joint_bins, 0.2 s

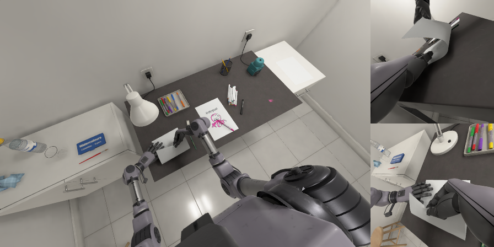R joints -2 -6 100 43 -89 24, 375 -52 847, -47 77 -43, 83 22 -52, 0, tips 14 40 125, 21 50 126, 5 49 126, -11 47 121, -28 48 109. L joints -1 1 77 61 -61 -89, 401 105 703, 15 -31 -94, -41 84 -35, 29, tips 56 -104 75, 30 -143 97, 5 -153 102, -20 -145 97, -44 -122 85. Torso joints 528. Base. Camera 209 -28 1615, 31 -18 -93, -50 -87 0

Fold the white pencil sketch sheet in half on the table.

160 131 80 132 134 123 0 128 128 128 128 128 128 128 128 128 128 128 128 128 128 128 128 128 128 128 128 128 38 128 128 128 128 128 128 128 128 128 128 128 128 128 128 128 128 128 128 128
